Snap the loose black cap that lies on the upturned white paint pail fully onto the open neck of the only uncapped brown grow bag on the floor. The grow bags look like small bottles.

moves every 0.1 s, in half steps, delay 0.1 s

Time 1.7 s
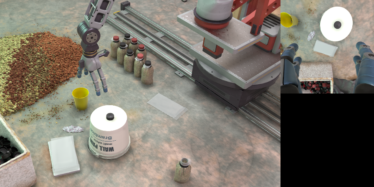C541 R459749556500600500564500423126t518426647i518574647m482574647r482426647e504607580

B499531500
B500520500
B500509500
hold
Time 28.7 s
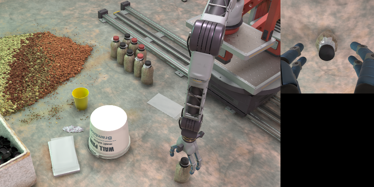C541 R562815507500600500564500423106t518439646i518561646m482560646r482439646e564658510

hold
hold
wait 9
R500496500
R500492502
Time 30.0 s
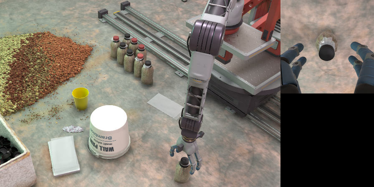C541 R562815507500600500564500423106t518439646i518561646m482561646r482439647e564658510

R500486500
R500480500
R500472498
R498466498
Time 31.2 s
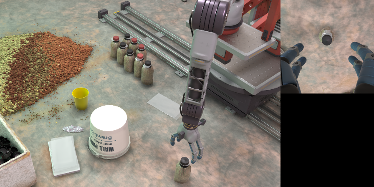C541 R561793506500600500564500423106t518439646i518561646m482561646r482439647e563636512

R493454494
R493458494
R495462495
R495466495
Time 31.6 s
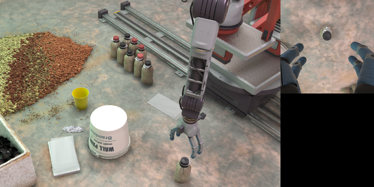C541 R559785505500600500564500423106t518439646i518561646m482561646r482439647e563629514

R495470495
R497476495
R497482495
R498488498
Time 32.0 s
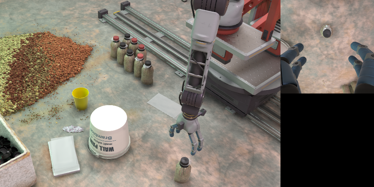C541 R559779504500600500564500423106t518439646i518561646m482561646r482439647e563623515

hold
hold
hold
hold
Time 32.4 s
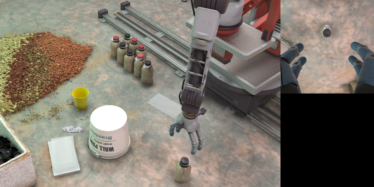C541 R559778504500600500564500423106t518439646i518561646m482561646r482439647e563621516

hold
hold
hold
hold
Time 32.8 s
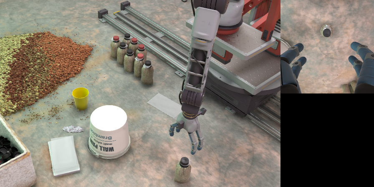C541 R559778504500600500564500423106t518439646i518561646m482561646r482439647e563621516

hold
hold
hold
hold
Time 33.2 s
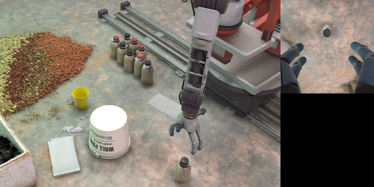C541 R559778504500600500564500423106t518439646i518561646m482561646r482439647e563621516

done
